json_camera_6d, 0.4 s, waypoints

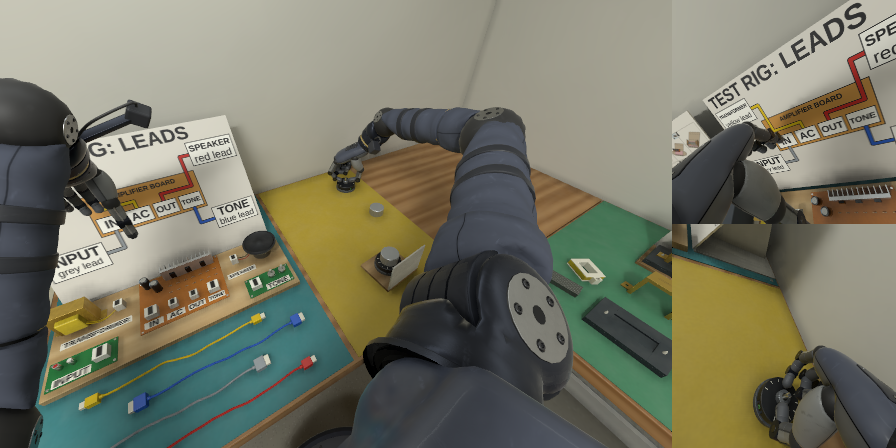R 31 -134 817, 0 73 68, -97 -15 17, 9, tips 17 30 106, 20 64 108, 6 44 71, -10 41 64, -21 40 58. L -380 -12 439, 0 73 68, 78 42 -45, 96, tips 15 12 123, 21 -106 124, 4 -106 125, -13 -107 122, -28 -104 102. Camera 480, 0 -73 -68
{"right": {"position": [0.031, -0.134, 0.817], "rotation": [-0.225, 0.662, -0.715, -0.974, -0.150, 0.168], "gripper": 0.009, "thumb": [0.017, 0.030, 0.106], "index": [0.020, 0.064, 0.108], "middle": [0.006, 0.044, 0.071], "ring": [-0.010, 0.041, 0.064], "little": [-0.021, 0.040, 0.058]}, "left": {"position": [-0.380, -0.012, 0.439], "rotation": [0.621, -0.535, 0.573, 0.784, 0.423, -0.454], "gripper": 0.096, "thumb": [0.015, 0.012, 0.123], "index": [0.021, -0.106, 0.124], "middle": [0.004, -0.106, 0.125], "ring": [-0.013, -0.107, 0.122], "little": [-0.028, -0.104, 0.102]}}

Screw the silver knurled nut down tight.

{"right": {"position": [0.031, -0.134, 0.817], "rotation": [-0.226, 0.662, -0.714, -0.974, -0.151, 0.168], "gripper": 0.000, "thumb": [0.008, 0.037, 0.106], "index": [0.027, 0.056, 0.108], "middle": [0.006, 0.044, 0.071], "ring": [-0.010, 0.041, 0.064], "little": [-0.021, 0.040, 0.057]}, "left": {"position": [-0.380, -0.012, 0.439], "rotation": [0.621, -0.535, 0.573, 0.784, 0.423, -0.454], "gripper": 0.096, "thumb": [0.015, 0.012, 0.123], "index": [0.021, -0.106, 0.124], "middle": [0.004, -0.106, 0.125], "ring": [-0.013, -0.107, 0.122], "little": [-0.028, -0.104, 0.102]}}
